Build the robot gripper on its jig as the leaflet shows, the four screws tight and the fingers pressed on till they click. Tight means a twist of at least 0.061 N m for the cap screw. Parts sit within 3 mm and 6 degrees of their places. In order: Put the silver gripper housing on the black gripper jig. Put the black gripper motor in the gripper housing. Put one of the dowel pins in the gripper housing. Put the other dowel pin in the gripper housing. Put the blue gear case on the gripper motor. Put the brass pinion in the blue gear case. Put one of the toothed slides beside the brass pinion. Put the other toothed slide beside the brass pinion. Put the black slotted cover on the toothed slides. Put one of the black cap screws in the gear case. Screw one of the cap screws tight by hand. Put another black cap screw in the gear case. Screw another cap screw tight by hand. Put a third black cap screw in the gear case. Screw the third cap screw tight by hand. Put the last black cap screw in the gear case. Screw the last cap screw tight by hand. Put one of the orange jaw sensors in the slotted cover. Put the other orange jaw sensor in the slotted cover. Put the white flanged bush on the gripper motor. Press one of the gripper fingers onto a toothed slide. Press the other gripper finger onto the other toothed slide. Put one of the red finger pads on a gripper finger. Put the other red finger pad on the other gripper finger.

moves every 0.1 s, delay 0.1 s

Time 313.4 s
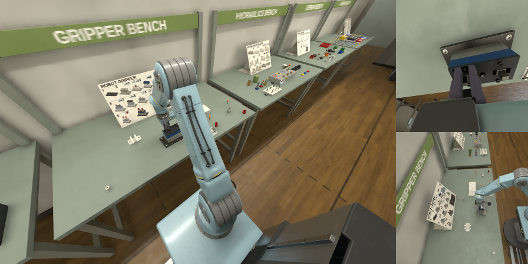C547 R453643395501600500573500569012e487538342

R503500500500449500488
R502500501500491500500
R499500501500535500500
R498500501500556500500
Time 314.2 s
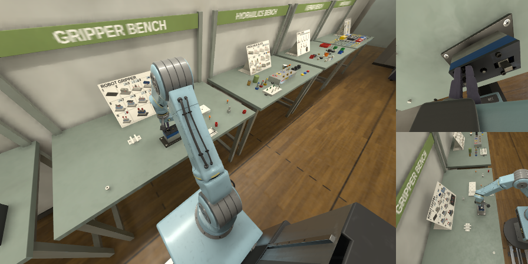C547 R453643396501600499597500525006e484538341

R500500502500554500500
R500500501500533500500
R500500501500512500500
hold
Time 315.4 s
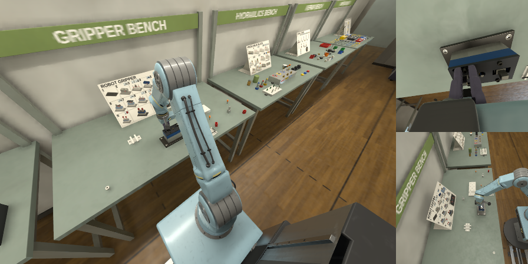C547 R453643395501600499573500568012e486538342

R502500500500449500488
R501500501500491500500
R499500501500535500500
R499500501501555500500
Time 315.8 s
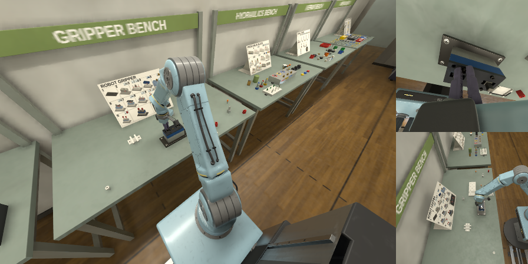C547 R454643395501600499542500591007e492539345

R499500501501559500500
R499500501500560500500
R499500501500558500500
R499500502500558500500
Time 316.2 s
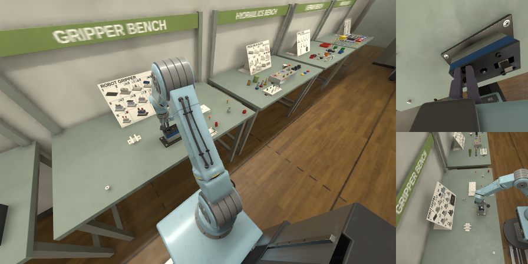C547 R453643396501600500597499525007e485538341

R500500501500551500515
R499500500500509500504
R498500499499465500500
R500500499499445500500
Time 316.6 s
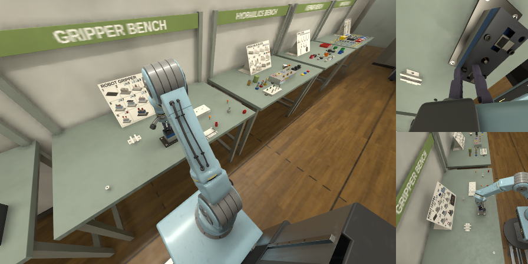C547 R453643396501600500599499488016e479539338

R500500497500441500500
R501500497500441500500
R502500498500442500500
R503500499500441500500
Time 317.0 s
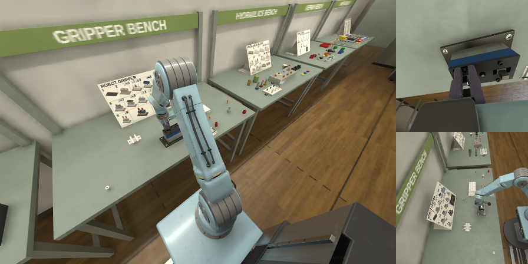C547 R453643395501600500573499569011e487538342

R503500500500449500489
R501500501500491500500
R498500501500535500500
R498500501500556500500
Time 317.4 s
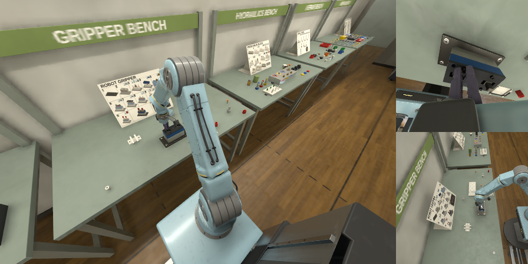C547 R454643395501600500541500591007e492538345

R498500502500559500500
R498500502500559500500
R499500502501559500500
R499500502501559500500
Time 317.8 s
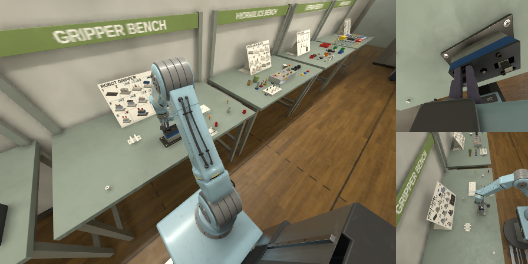C547 R453643396501600499597499526007e485538341

R499500502500551500514
R499500501500509500504
R499500499500465500500
R501500498500445500500
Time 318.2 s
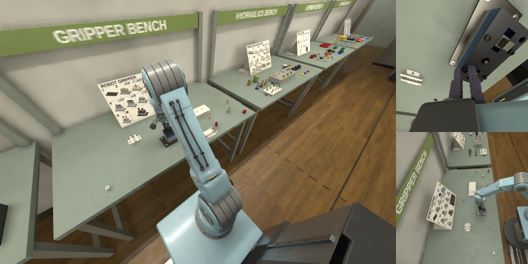C547 R453643396501600500599499487011e479539338

R500500497499441500500
R501500497499441500500
R502500498500441500500
R502500499500441500500
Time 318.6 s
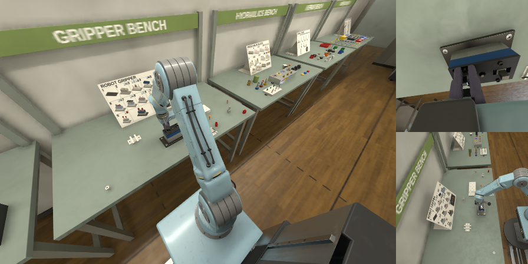C547 R453643395501600499573500569011e487538342

R502499500500450500489
R501500501500491501500
R499500501500535501500
R498500501500555500500
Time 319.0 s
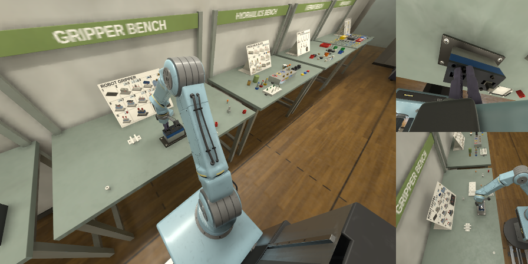C547 R454643395501600499542500591007e492538345

R498500501500558500500
R499500502500559500500
R499500502500559499500
R499500502500559499500
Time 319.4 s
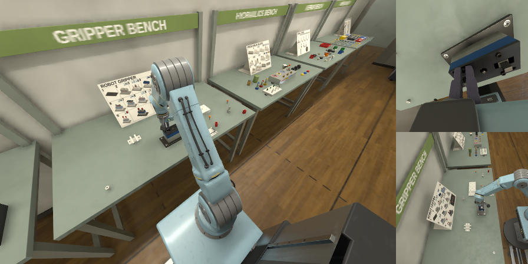C547 R453643396501600499597499525006e485538341

R499500502500551500515
R499500501500509500505
R498500499500465500500
R500500498500445500500
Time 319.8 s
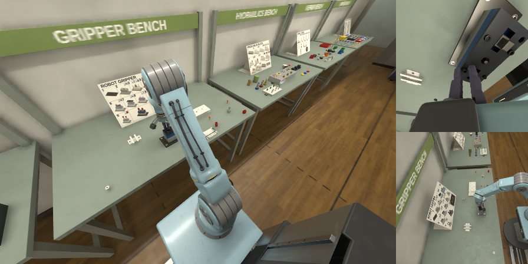C547 R453643396501600499599498487012e479539338

R501500497500441500500
R501500498500441500500
R502500498500442500500
R502500499500441500500
